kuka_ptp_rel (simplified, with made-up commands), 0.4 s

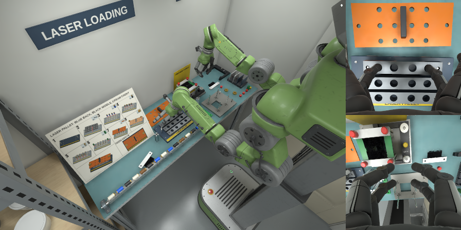R joints -11 20 85 9 123 142 -133, 592 -99 166, 6 0 -100, -3 -100 0, 30, tips 19 -23 146, 18 23 146, -18 23 146, -18 -23 146. L joints 1 -33 90 49 148 102 -121, 547 208 28, 37 1 -93, 4 -100 1, 126, tips 18 99 131, 18 -103 128, -18 -54 147, -18 55 147. Torso joints 689. Base. Camera 17 624 874, 48 -40 -78, -64 -77 0

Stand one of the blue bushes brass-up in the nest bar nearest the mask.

R: GRIP(29.7)
L: PTP_REL {A1 -0.05, A2 0.08, A3 2.09, A4 -0.03, A5 -1.40, A6 2.95, A7 -1.33}
L: SET_middle({middle_x 0.0, middle_y 4.1, middle_z -0.1})
L: SET_ring({ring_x 0.0, ring_y -5.4, ring_z 0.4})
